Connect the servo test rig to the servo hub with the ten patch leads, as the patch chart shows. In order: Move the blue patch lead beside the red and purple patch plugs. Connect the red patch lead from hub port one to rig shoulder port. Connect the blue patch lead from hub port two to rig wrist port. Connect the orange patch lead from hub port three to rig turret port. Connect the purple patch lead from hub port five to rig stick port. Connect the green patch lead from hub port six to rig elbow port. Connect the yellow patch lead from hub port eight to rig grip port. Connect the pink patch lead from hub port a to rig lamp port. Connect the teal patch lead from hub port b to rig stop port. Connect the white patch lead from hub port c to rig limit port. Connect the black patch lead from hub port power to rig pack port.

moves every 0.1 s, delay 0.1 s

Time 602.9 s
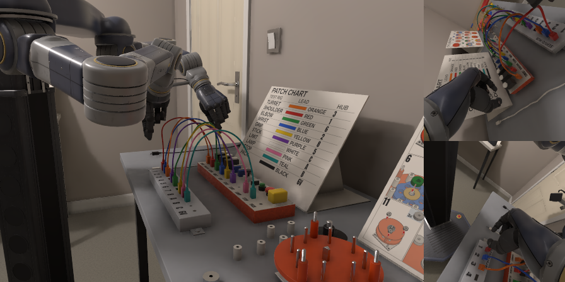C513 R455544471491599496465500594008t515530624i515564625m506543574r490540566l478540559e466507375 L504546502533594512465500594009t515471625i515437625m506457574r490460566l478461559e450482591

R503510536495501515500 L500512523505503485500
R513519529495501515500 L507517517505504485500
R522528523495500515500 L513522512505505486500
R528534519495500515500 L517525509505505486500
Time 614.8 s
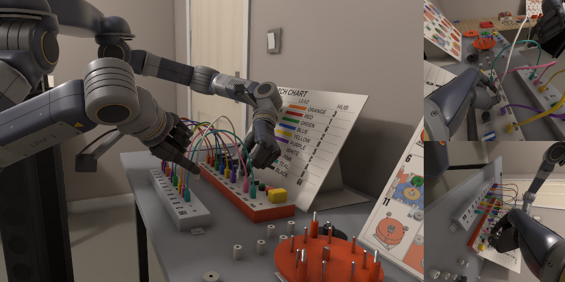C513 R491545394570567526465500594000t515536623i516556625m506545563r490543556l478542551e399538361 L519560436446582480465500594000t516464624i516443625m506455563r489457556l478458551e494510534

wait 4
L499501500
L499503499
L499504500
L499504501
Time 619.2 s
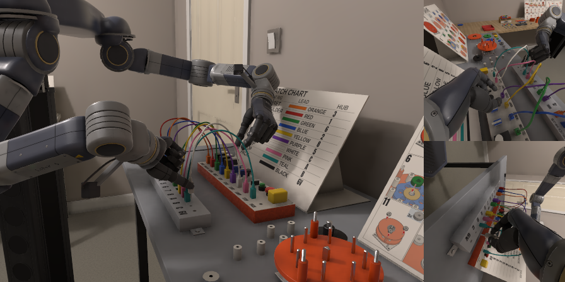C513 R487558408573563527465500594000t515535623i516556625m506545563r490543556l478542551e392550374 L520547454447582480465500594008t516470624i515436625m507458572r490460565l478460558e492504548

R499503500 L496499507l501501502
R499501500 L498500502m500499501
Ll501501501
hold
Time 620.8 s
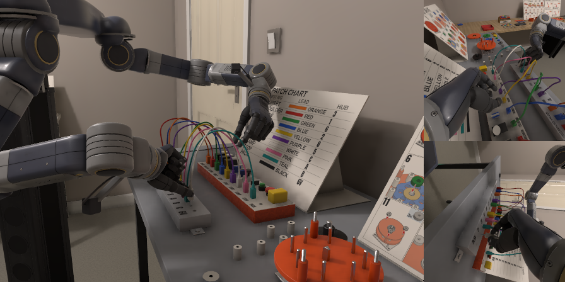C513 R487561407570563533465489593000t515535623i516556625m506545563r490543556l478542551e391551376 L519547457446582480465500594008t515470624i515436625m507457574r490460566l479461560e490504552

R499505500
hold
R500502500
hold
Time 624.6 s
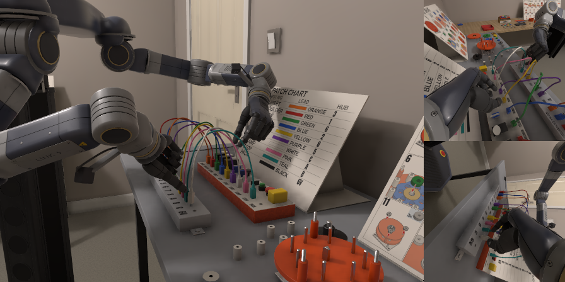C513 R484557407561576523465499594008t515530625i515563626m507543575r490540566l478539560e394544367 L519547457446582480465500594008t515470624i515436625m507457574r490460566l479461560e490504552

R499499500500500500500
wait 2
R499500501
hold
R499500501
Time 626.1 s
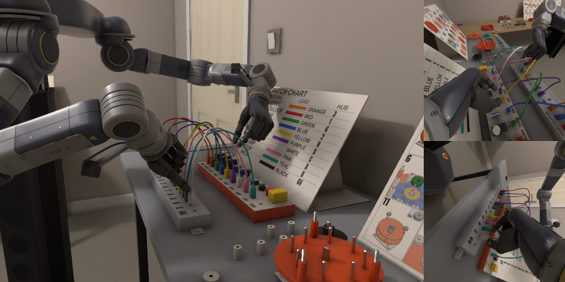C513 R486558408559578522465500594008t515530625i515563626m507543575r490540566l478539560e398543365 L519547457446582480465500594008t515470624i515436625m507457574r490460566l479461560e490504552

R505502503t500505500i501494500
R502500502t500505500i501494500
R500500501t500505500i501494500
Rt500505500i501494499
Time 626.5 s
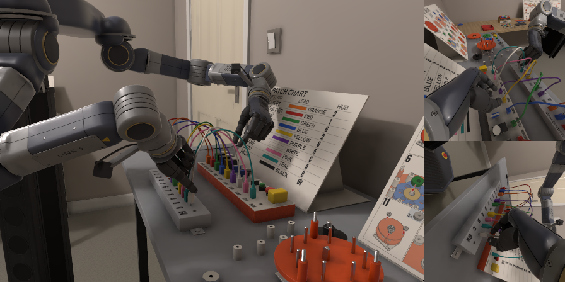C513 R489559409558579522465500594000t515536625i516556626m507543575r490540566l478539560e401543364 L519547457446582480465500594008t515470624i515436625m507457574r490460566l479461560e490504552

Rt501504498i501494498
R499501499t501512496i502487496m500500498r500500498l500501498
R498502498t502518493i503481493m500500497r500500497l501500497
R498503498t502520493i503479492m500500497l501501497
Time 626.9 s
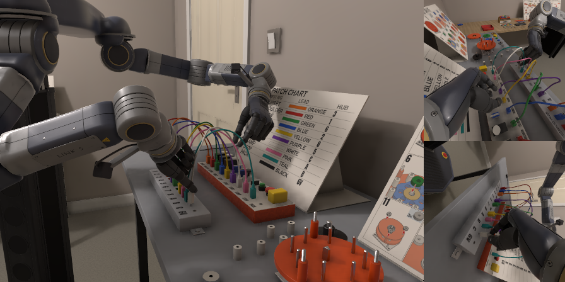C513 R489560409558578522465500594000t515538625i517554626m506543574r490540566l478539559e401543365 L519547457446582480465500594008t515470624i515436625m507457574r490460566l479461560e490504552

R499504499m500500497r500500497l501501497
Rm500500497r500500497
R500504500499500501500m500500497l500500498
Rm500500497r500500497l500500498
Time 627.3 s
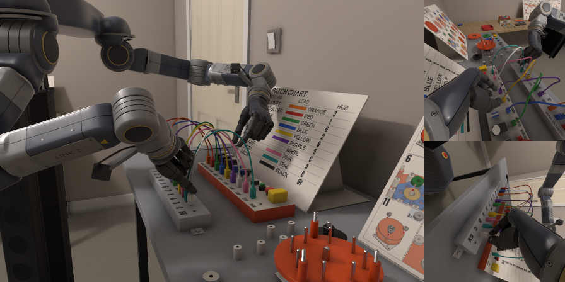C513 R489560408558578522465500594000t514537625i518552626m507544570r490540562l479540555e401543365 L518546457446582480465500594008t515470624i515436625m507457574r490460566l479461560e490504552

hold
Rm500500497r500501497l500501498
hold
Rm500500497r500501498l500501498
hold
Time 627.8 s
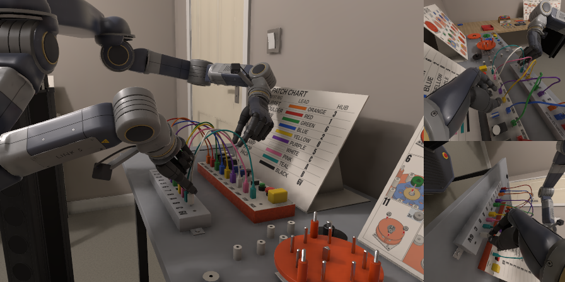C513 R489560408558579522465500594000t514537625i518552626m507544565r490541558l478541552e401543365 L518547457446582480465500594008t515470624i515436625m507457574r490460566l479461560e490504552

R500505498
R500507498m500501499r500501499
R500509498
R500510498
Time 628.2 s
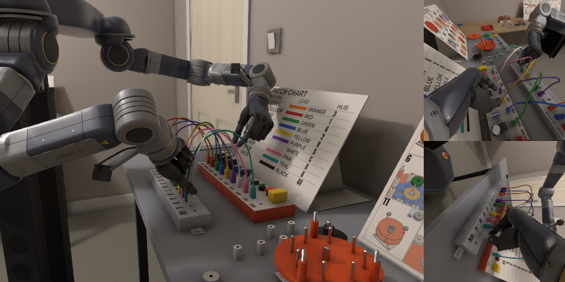C513 R489561408558578522465500594000t513537625i518552626m507544563r490542556l478541551e401543365 L518546457446582480465500594008t515470624i515436625m507457574r490460566l479461560e490504552

R501510497
R501508497
R501508497
hold
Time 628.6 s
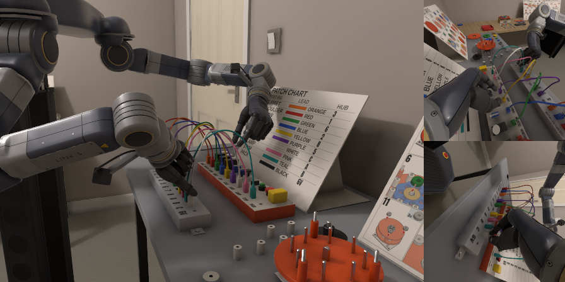C513 R489562408558578522465500593000t512538625i518552626m507545563r490542556l478542551e400544366 L518546457446582480465500594008t515470624i515436625m507457574r490460566l479461560e490504552

hold
R500504500t504518494i502483493r500501500e499498498
R498500502t503509497i500494497m500499505r500500503l500500502
R496499502t503499499i499506500m500501507r500498508l501497505
R494497502t503495500i498513501m500501508l500498505
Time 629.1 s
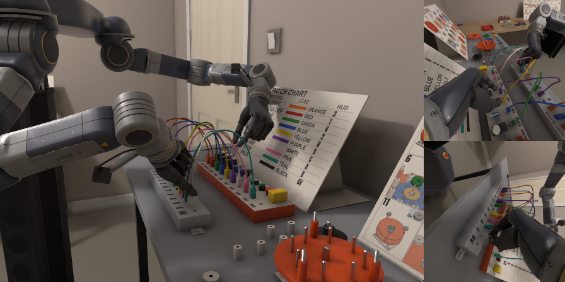C513 R488562409558579522465500594000t512537625i517551626m507544564r490542557l478541552e400543365 L519547457446582480465500594008t515470624i515436625m507457574r490460566l479461560e490504552

R492496503t503495500i499510500m500500506r500500504
R492497502t502496500m500500502r500500502l500500502
Rt501499500m500500501r500500502
Rm500499501l501500502
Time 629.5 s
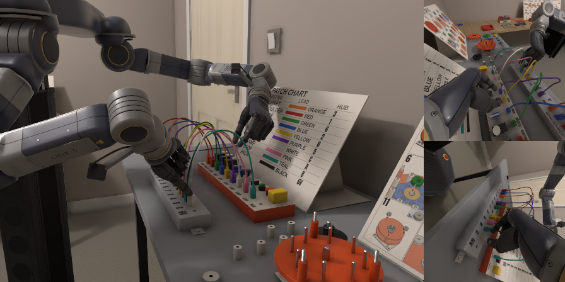C513 R486561409558579521465500594006t515531625i516561625m507544573r490541564l478539557e398543366 L518546457446582480465500594008t515470624i515436625m507457574r490460566l479461560e490504552

Rt499501500m500499501
Rm500499501l500500502
Rl500500501
hold
R499498500i499503500 L499499500
R497496500499500502500 L499497500500500498500
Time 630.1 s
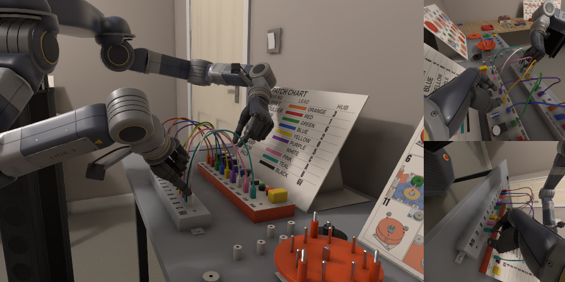C513 R486561409557579522465500594006t515532625i516561625m507544574r490540566l479539559e398543366 L519546457446582480465500594008t515470624i515436625m507457574r490460566l479461560e490504552

R495491500498500505500i499501500 L498494500501500496500
R493486500497500507500i500499500 L497490500502500495500
R491482500496500510500i500498500 L497487499503500494500
R488480502495500512500 L497485499503500492500
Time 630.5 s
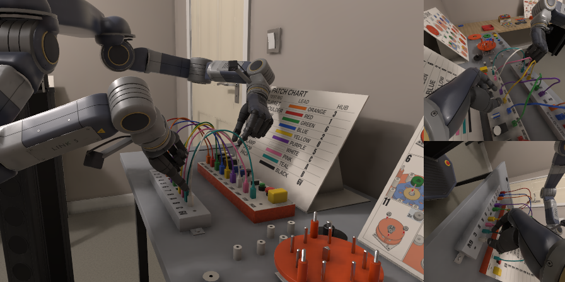C513 R484557409552583519465500594007t515532625i515563625m507544574r490540566l479539559e401540362 L518544456450585481465500594008t515470624i515436625m507457574r490460566l479461560e490501553

R486478508496500512500t501498500i500502500 L496484499503500491500
R485478516497500510500e518480486 L495484499503500491500
R485478523497500508500t500498500 L496484499503500491500
R485477529497500506500 L496484499503500491500
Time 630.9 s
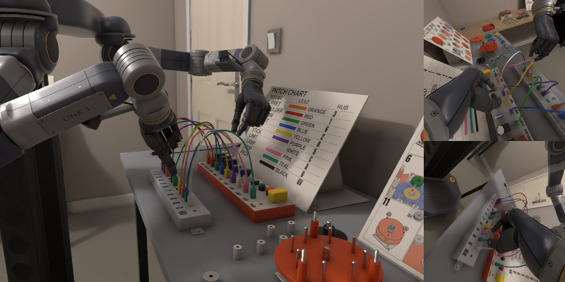C513 R478548412537592514465500594008t515530625i515564625m507543574r490540566l479539559e408531355 L517538456462591486465500594008t515470624i515436625m507457574r490460566l479461560e490494555

R485477533498500505500 L496484499503500491500
R485478535499500504500 L496484499503500491500e499475500
R485479534499500504500 L496485498503500492500e499477499
R486481530499500504500 L496487498503500493500e499484499
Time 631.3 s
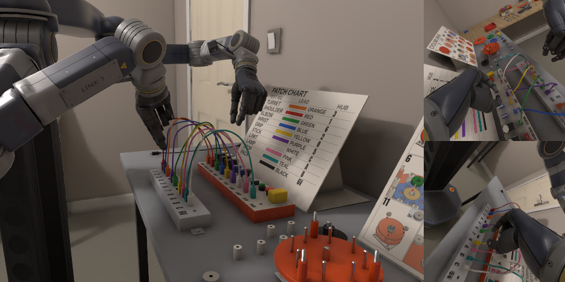C513 R471538426529595510465501594009t515529625i515564625m507543574r490540566l479539559e419525352 L517531455475596490465500594008t515470624i515436625m507457574r490460566l479461560e489485556

R490485523 L497490499502500495500e499488499
R493490515500500501500 L498493500501500496500e499491499
R496495508500500501500 L498496500e500497499
R498498503
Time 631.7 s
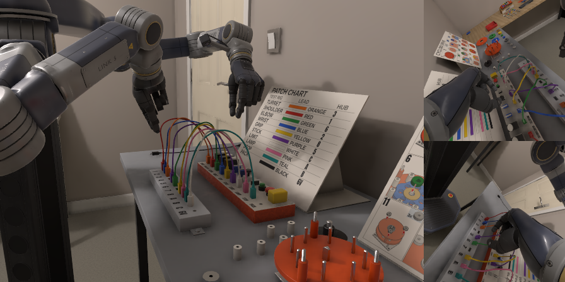C513 R466532436525596509465501594009t515529625i515564625m507543574r490540566l479539559e430519352 L516527455483598494465500594008t515470624i515436625m507457574r490460566l479461560e489478556

hold
hold
hold
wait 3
R500499500 B502499504
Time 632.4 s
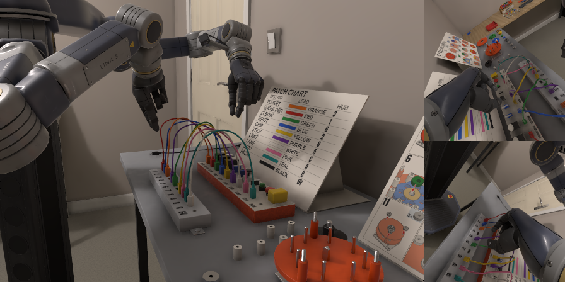C513 R466532436524597509464500593009t515529625i515564625m507543574r490540566l479539559e431518352 L516526455484598494465500594008t515470624i515436625m507457574r490460566l479461560e489478556

B508498518
B515495536
B521493550
B525493557
